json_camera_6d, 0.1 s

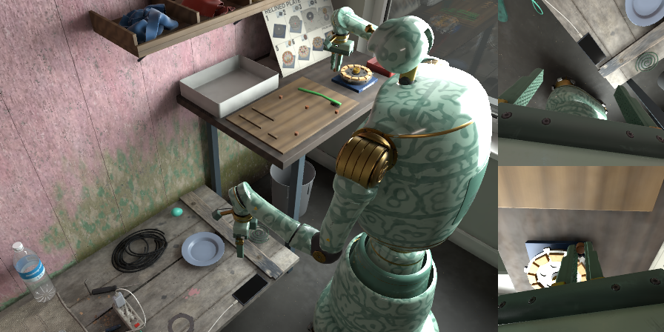R 363 -414 1748, 1 75 67, -86 -34 39, 13. L -18 250 1409, 1 75 66, 16 -65 74, 110. Base. Camera 1746, 0 -75 -66
{"right": {"position": [0.363, -0.414, 1.748], "rotation": [-0.516, 0.572, -0.637, -0.856, -0.340, 0.389], "gripper": 0.013}, "left": {"position": [-0.018, 0.250, 1.409], "rotation": [-0.987, -0.102, 0.125, 0.161, -0.650, 0.743], "gripper": 0.110}, "base": [0.000, 0.000, 0.000]}

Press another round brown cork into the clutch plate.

{"right": {"position": [0.413, -0.417, 1.749], "rotation": [-0.516, 0.570, -0.640, -0.857, -0.334, 0.393], "gripper": 0.007}, "left": {"position": [-0.019, 0.251, 1.409], "rotation": [-0.987, -0.102, 0.125, 0.161, -0.649, 0.743], "gripper": 0.110}, "base": [0.000, 0.000, 0.000]}
